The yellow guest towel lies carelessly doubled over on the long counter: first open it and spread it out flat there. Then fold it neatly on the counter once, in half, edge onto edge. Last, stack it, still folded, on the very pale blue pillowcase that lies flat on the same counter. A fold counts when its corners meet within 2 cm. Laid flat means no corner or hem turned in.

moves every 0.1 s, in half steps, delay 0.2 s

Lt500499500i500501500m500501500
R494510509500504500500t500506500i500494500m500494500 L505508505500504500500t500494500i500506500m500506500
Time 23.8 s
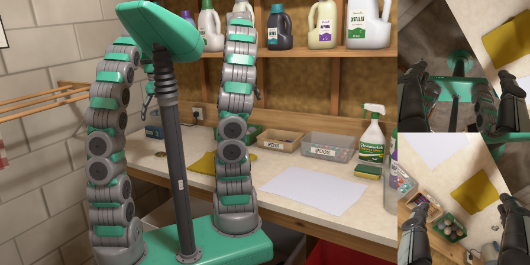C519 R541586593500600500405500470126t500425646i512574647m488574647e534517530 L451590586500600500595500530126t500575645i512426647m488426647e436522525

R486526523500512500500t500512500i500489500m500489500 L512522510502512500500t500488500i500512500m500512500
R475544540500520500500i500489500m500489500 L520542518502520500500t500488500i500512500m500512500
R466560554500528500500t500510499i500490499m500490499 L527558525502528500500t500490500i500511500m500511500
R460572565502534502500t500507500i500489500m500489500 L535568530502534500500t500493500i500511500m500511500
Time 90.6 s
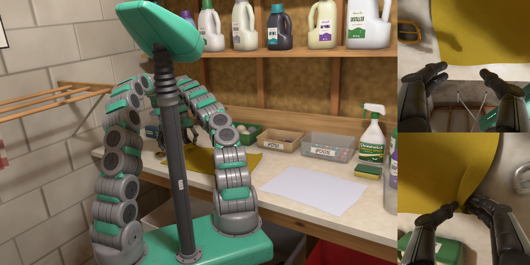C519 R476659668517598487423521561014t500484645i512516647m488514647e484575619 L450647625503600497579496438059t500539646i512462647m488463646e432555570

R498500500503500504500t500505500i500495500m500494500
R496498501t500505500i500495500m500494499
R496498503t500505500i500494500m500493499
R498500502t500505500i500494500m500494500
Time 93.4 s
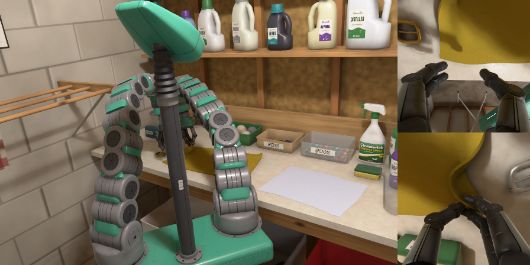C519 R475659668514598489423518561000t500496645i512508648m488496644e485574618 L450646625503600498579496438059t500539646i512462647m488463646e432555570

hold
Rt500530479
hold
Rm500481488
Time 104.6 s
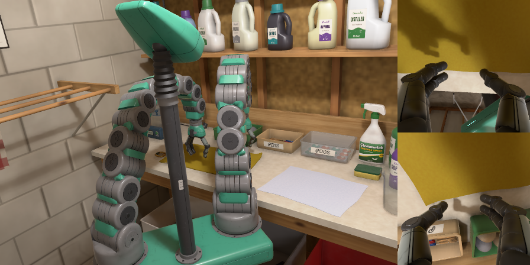C519 R538652640500599515422490561059t500461645i512537646m488538646e530545578 L486650610498600501578502438060t500539646i512462647m488462646e458554560

R406496552486500503500
R412498548486500503500
R430502539488500502500
R453500528494500501500
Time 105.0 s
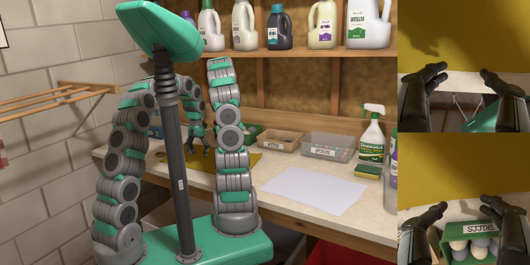C519 R517650650499600504422497562059t500461645i512537646m488538646e516549593 L486650610498600501578502438060t500539646i512462647m488462646e458554560

R476502513
R493502504
hold
hold
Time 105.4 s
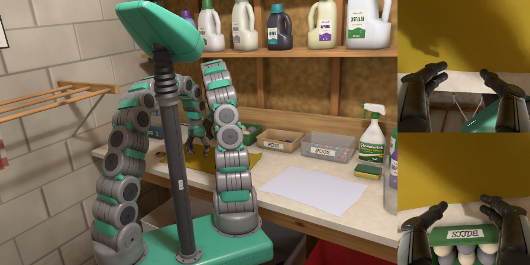C519 R511650654499600501422499562059t500461645i512537646m488538646e512551597 L486650610498600501578502438060t500539646i512462647m488462646e458554560

R500516500 L498518500
R498536500 L498536502
R498546502 L498546502
R498548502 L498548500
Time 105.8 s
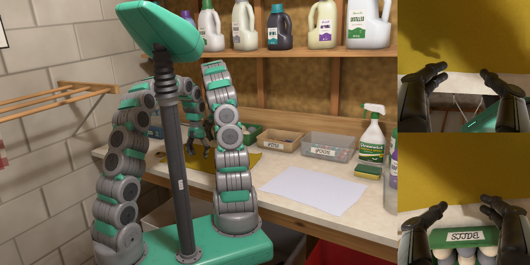C519 R510654654499600501422498562059t500461645i512537646m488538646e512553598 L486654610498600501578502438060t500539646i512462647m488462646e458556561

R498538500 L498540500
R500528498 L500530500
R500522498 L500522498
R500518500 L500518498
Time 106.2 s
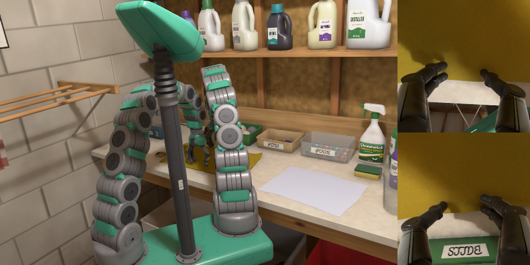C519 R510663654499600501422498562059t500461645i512537646m488538646e511558601 L486663611498600501578502438060t500539646i512462647m488462646e459560563

R500510500 L500510500
hold
hold
R500506500t500505500i500495500m500495500 L500506500t500495500i500505500m500505500
